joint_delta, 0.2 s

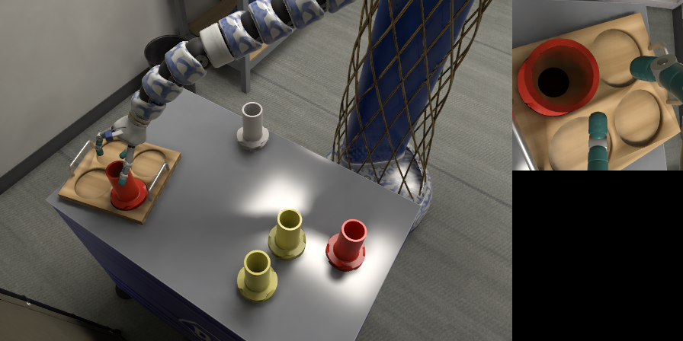R joints 47 18 17 3 32 -10 73, 347 -1057 176, 19 -62 -76, -96 -30 0, 94, tips 0 -89 144, 33 19 147, -32 19 147. Torso joints 896. Camera 1090 -746 1115, -57 7 -82, 13 99 -1

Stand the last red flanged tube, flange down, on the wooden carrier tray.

R431479540522532480555500t500500500i500500500m500500500
